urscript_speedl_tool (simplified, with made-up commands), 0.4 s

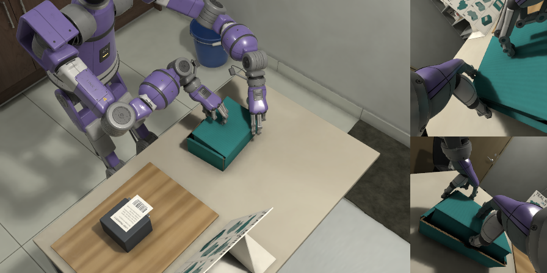R 1 1343 1168, 14 99 -10, 80 -17 -58, 54, tips 15 13 124, 23 82 125, 7 84 125, -10 40 64. L 139 1379 1179, 0 100 0, -12 0 99, 94, tips 15 7 124, 23 -101 125, 6 -101 125, -10 -40 66. Base. Camera 2246, -2 78 63, 100 3 0

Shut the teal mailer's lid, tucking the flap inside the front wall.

right: speedl(in_tool([-0.001, -0.017, 0.023, 0.49, 0.00, 0.00]), a=5)
right: rq_move(100)
right: set_thumb([0.000, -0.014, 0.000])
right: set_index([0.001, 0.010, 0.000])
right: set_middle([0.000, 0.010, 0.004])
right: set_ring([0.000, 0.001, 0.007])
left: speedl(in_tool([0.000, 0.000, 0.000, 0.00, 0.00, 0.00]), a=5)
left: rq_move(8)
left: set_thumb([0.000, 0.000, 0.000])
left: set_index([0.001, 0.003, 0.002])
left: set_middle([0.000, 0.000, 0.000])
left: set_ring([0.000, 0.000, 0.000])
set_base([0.000, 0.000, 0.000])
